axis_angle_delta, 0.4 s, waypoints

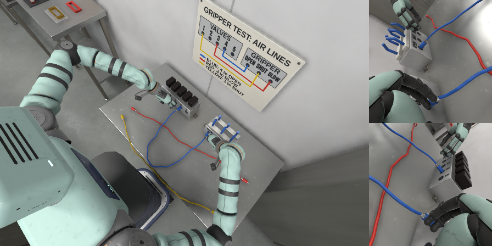R 501 -166 92, 18 -5 -98, 27 96 0, 36, tips 13 15 104, 18 64 105, 3 63 105. L 494 144 90, 17 6 -98, -34 94 0, 36, tips 13 -16 104, 18 -64 106, 4 -64 105. Base. Camera 199 -226 882, 33 27 -91, 71 -71 5

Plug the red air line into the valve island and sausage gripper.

right position: -1.1 -7.6 0.0; rotation: 0.02 0.02 -1.00 18.4; gripper: 3.5; thumb: 0.0 0.0 0.0; index: 0.0 0.0 0.0; middle: 0.0 0.0 0.0
left position: -3.4 5.1 0.0; rotation: 0.00 0.03 1.00 25.4; gripper: 3.5; thumb: 0.0 0.0 0.0; index: 0.0 0.0 0.0; middle: 0.0 -0.1 0.0
